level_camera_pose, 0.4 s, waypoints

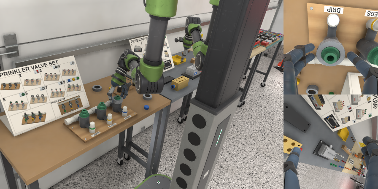R 333 533 1570, -8 71 70, -8 -71 71, 126, tips 0 -75 146, 12 74 147, -12 74 147. L -61 700 1134, 0 100 0, -68 0 -73, 69, tips 0 44 146, 12 -42 146, -12 -42 147. Camera 792, 5 50 86, 99 -11 0
R583633643492571570492429571126t500500500i500500500m500500500 L485675533500600500432500427069t500500500i500500500m500500500

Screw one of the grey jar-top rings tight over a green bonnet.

L485675533500600500432500427036t500490500i500510500m500510500
